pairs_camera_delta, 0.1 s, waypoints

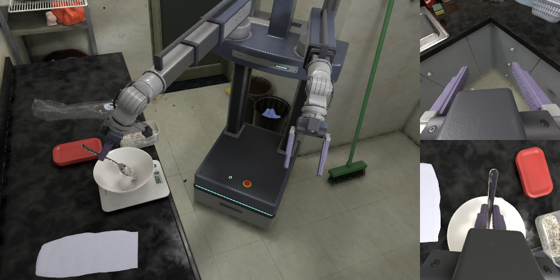R -328 45 993, -52 62 59, -1 -69 72, 8. L 258 77 900, -24 95 -18, -97 -21 14, 80. Camera 901, 5 -72 -69

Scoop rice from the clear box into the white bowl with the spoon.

R: position x=+8 y=-9 z=-8 rotation rx=+0.1 ry=-3.7 rz=+3.9 grip=-8 | L: position x=+0 y=-1 z=+0 rotation rx=-0.2 ry=+0.0 rz=+0.0
